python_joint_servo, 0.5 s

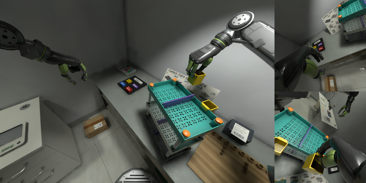R joints 109 49 -90 66 131 -98 -78, 501 -283 435, 7 -1 -100, -22 98 -2, 5, tips 15 35 124, 23 55 126, 7 56 125, -10 43 56, -22 41 51. L joints 122 69 -97 106 108 -71 -1, 452 270 437, 0 0 -100, -77 64 0, 26, tips 15 -26 124, 24 -67 125, 6 -67 125, -10 -41 66, -21 -39 59. Torso joints 473. Base. Head 0 43. Camera 106 0 687, 73 0 -68, 0 -100 0
right.servo_j([1.901, 0.860, -1.575, 1.152, 2.295, -1.718, -1.359])
right.gripper.move(0.005)
right.move_thumb(0.015, 0.035, 0.124)
right.move_index(0.023, 0.055, 0.126)
right.move_middle(0.007, 0.056, 0.125)
right.move_ring(-0.010, 0.043, 0.056)
right.move_little(-0.022, 0.041, 0.051)
left.servo_j([2.122, 1.211, -1.698, 1.858, 1.883, -1.237, -0.012])
left.gripper.move(0.026)
left.move_thumb(0.015, -0.026, 0.124)
left.move_index(0.024, -0.067, 0.125)
left.move_middle(0.006, -0.067, 0.125)
left.move_ring(-0.010, -0.041, 0.066)
left.move_little(-0.021, -0.039, 0.059)
torso.move(0.473)
base.move(0.000, 0.000, 0.000)
head.move(0.000, 0.749)

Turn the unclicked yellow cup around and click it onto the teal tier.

right.servo_j([1.866, 0.838, -1.569, 1.133, 2.290, -1.756, -1.451])
right.gripper.move(0.000)
right.move_thumb(0.017, 0.051, 0.118)
right.move_index(0.022, 0.046, 0.123)
right.move_middle(0.006, 0.049, 0.122)
right.move_ring(-0.010, 0.044, 0.055)
right.move_little(-0.021, 0.041, 0.051)
left.gripper.move(0.027)
left.move_index(0.025, -0.068, 0.125)
left.move_ring(-0.010, -0.041, 0.065)
left.move_little(-0.020, -0.039, 0.059)
head.move(0.002, 0.749)
